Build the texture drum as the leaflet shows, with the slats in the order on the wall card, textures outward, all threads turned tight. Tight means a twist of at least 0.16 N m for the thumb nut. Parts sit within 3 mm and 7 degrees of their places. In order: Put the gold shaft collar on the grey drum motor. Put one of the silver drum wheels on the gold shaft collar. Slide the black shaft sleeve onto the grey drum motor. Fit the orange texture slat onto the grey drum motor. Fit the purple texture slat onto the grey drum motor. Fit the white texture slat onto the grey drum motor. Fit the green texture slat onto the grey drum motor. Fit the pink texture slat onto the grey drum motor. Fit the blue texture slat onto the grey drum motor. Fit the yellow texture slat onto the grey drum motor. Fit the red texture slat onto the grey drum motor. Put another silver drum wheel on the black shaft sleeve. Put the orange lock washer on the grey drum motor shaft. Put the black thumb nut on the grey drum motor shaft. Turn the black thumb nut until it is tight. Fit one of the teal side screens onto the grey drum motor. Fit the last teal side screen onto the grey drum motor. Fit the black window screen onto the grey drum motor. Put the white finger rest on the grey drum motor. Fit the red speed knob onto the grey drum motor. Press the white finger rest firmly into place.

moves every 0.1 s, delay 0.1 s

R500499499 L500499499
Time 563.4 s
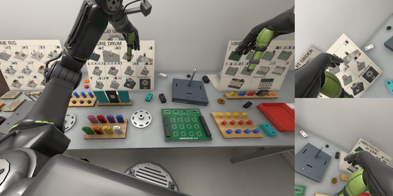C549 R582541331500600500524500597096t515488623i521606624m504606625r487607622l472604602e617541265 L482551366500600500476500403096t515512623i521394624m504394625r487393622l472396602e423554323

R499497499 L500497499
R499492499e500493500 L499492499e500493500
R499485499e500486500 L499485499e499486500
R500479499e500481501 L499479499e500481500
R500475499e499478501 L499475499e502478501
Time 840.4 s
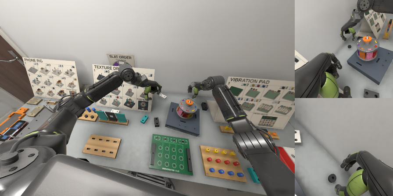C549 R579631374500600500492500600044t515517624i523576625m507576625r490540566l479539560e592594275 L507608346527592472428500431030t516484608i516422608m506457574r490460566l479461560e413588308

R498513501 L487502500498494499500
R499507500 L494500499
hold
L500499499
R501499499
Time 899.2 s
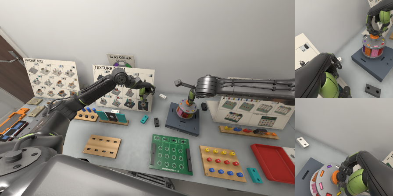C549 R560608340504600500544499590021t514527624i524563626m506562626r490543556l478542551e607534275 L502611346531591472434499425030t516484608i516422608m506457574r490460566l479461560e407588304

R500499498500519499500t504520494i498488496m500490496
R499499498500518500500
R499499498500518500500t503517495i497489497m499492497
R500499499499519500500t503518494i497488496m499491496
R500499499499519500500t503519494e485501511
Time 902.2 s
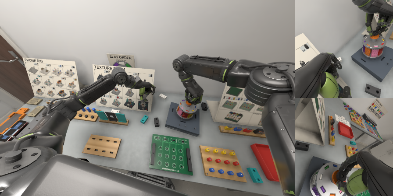C549 R560608340499600496578498438020t515528624i524564626m506563626r490543556l478542551e576540295 L502610346531591472434499425030t516484608i516422608m506457574r490460566l479461560e407588305

Rt499499500i500501500m500501500
Rt500497500i500503500m500503500
Rt500496500i500505500m500505500
Rt500487500i500515499m500515499r500498503l500499501
Rt500491500i500512499r500498506l500498505
Ri500507500m500508500r500499505l500499504
Rt501499500m500501500r500500503l500499503
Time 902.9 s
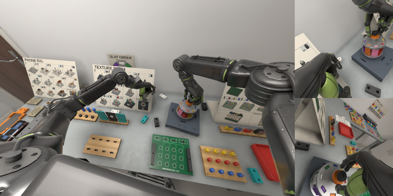C549 R560608340499600496578498438045t514517624i524578625m506577625r490541559l478540553e577540295 L502610346532591472434499425030t516484608i516422608m506457574r490460566l479461560e407588304

Ri500499500r500500502l501498503
Rr500500502
R500499498500494500500r500500502l501499502
R500498498500487500500r500500502l500500501
R501498498500480500500r500500502l500501501
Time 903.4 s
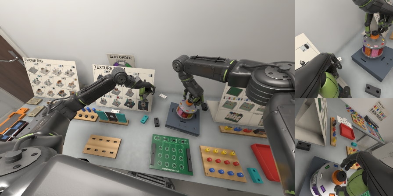C549 R560608340499600495582498443047t515516624i524578625m506578625r490541564l479538558e577540295 L502610346532591472434499425030t516484608i516422608m506457574r490460566l479461560e407588304

R501499498500474500500r500500502
R501500498500469500500l500501501
R501499498501466500500e513486492
R501499498500464501500l500500501e515485490
R501498499500465501500e516488489
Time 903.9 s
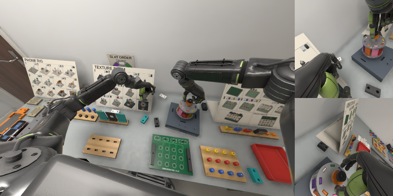C549 R560608340501600496600498495047t515516624i524578625m506578625r490541566l479539559e583534291 L502610346532591472434499425030t516484608i516422608m506457574r490460566l479461560e407588304

R500499499500465500500e518491488
R500499498500465500500e520492487
R501499499500464500500e522493485
R501499499501464500500e523494483
R500499499501465501500e524496482
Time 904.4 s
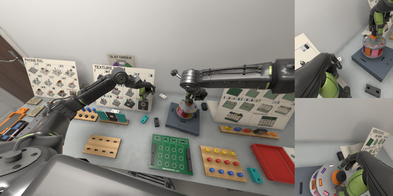C549 R561607340504600497580499560047t515516624i524578625m506578625r490541566l479539560e593528284 L502610346532591472434499425030t516484608i516422608m506457574r490460566l479461560e407588305

R500499499500466501500
R501499499500465500500
R501499499500464500500
R500499499500464500500e522502478
R500499499500464501500e519502480
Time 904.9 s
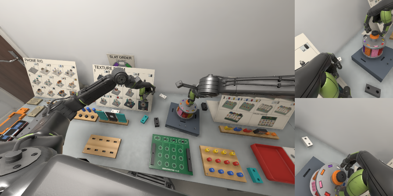C549 R560608340505600500526499597047t515516624i524578625m506578625r490541566l479539560e606528274 L502610346531591472434499425030t516484608i516422608m506457574r490460566l479461560e407588305

R500499499500464501500e520510480
R500499499500466501500e517511484
R500500499500468500500
R500498500501470500500
R500500499500471500500
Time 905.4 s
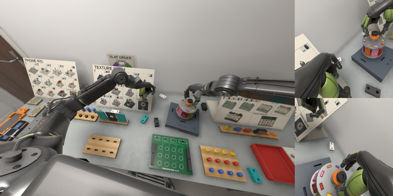C549 R560608340504600502462499593047t515516624i524578625m506578625r490541566l479539560e615531265 L501610346531591472434499425030t516484608i516422608m506457574r490460566l479461560e406588305

R500499500500472500500e508523497
R500498500501472500500e510536498
R501499498500469500500e506535501
R501499498500466500500e498527509
R499500499500464501500e493522513
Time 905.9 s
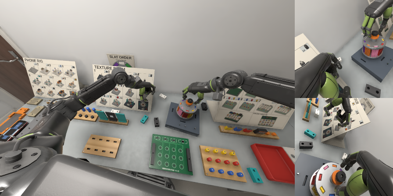C549 R560607341502600503419500559047t515516624i524578625m506578625r490541566l479539560e619542263 L502610346531591472434499425030t516484608i516422608m506457574r490460566l479461560e406588305

R498499499500463501500e488518518
R499499499500464500500e483514523
R499498499501464500500e480510525
R500499499501466500500e478507525
R500499499500470500500e477504524
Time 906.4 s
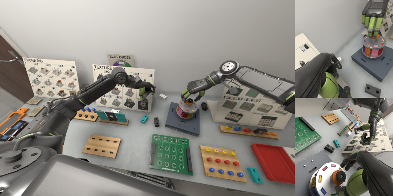C549 R560607340498600504400498495047t515516624i524578625m506578625r490541566l479539560e612551273 L502610346531591472434499425030t516484608i516422608m506457574r490460566l479461560e407588305

R500499499500475499500
R500500498500481499500
R500499498500489500500
R500499499500496500500
hold
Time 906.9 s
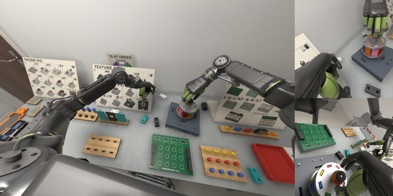C549 R560607340497600503408498460047t515516624i524578625m506578625r490541566l479539560e604552281 L502610346531591472434499425030t516484608i516422608m506457574r490460566l479461560e407588305

hold
Rt500504500i500496500m500497500
Rt500505500i500495500m500495500
Rt500505500i500495500
Rt500504500i500495500m500495500
Rt500504500i500495500m500495500
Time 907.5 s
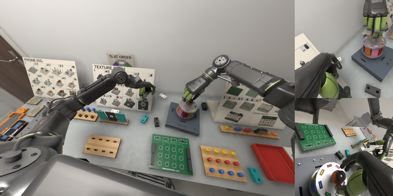C549 R560607340497600503408498460038t515520624i524573625m506574625r490541566l479539560e603552281 L502610346531591472434499425030t516484608i516422608m506457574r490460566l479461560e407588305

Rt500504500i500495500m500495500
Rt500504500i500494500m500495500
Rt500504500i500494500m500495500
Rt500504500i500494500m500495500
Rt499500500i499500500m500495500
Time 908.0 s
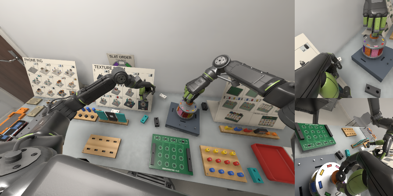C549 R560607340497600503408498460025t515525625i524566626m506566625r490541566l479539560e603552281 L502610346531591472434499425030t516484608i516422608m506457574r490460566l479461560e407588305

Rm500495500
R500500499500503500500m501498500
R500500499500506500500t501509498i499493498m500498498l500500499
R501500499500510500500t501516496i499489497m500496497r500500497l501500497
R501499499500513500500t502516496m500494497
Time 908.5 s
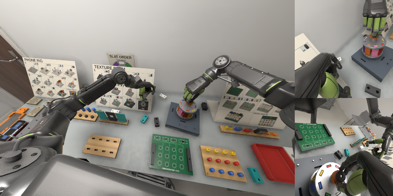C549 R560607341497600503407498464023t515526624i523565626m506562625r490541566l479539559e604552281 L502610346531591472434499425030t516484608i516422608m506457574r490460566l479461560e407588305

R501498499500515500500m500494498r500500497l501501497
R500498499501517500500t503515496r500500497l500500497e512496489
R500498499501518500500t504517495i498489497m499492497l500500498e512495488
R500498498500518500500t504516496i499490498m499493498r500500497l500500498e512496488
R500499498500518500500t503514497m499494498r499500497l500501498e510497488
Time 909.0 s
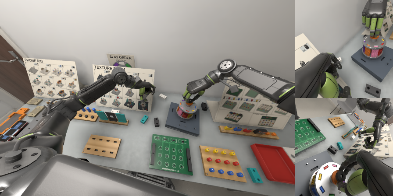C549 R560608341499600504400499493021t514527624i524564626m506562625r491540561l479539555e610552275 L502611346531591472434499425030t516484608i516422608m506457574r490460566l479461560e407588305

R500498498500518500500l500501498e510496488
R500498498500518500500t504517496i498490497r500501498l500501498e509496489
R500499499500518500500t505519494i497489496m500493497r500501498e508494489
R500499499500518500500t506521494i497488496l500501499
R500499498501518500500t505519494i498489496r500501499
